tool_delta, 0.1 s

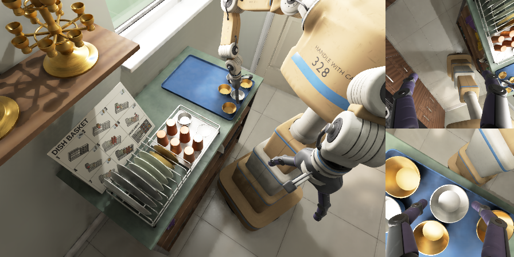R 265 969 836, 24 97 -2, -9 0 -100, 90, tips 0 -54 146, 0 53 147. L 242 510 155, 0 100 0, -52 0 86, 126, tips 0 75 146, 0 -74 147. Base. Camera 1848, 1 85 53, 100 -1 0

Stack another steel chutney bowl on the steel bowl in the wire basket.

R500499503500500500501t500500500i500500500 L500500500 B500500500
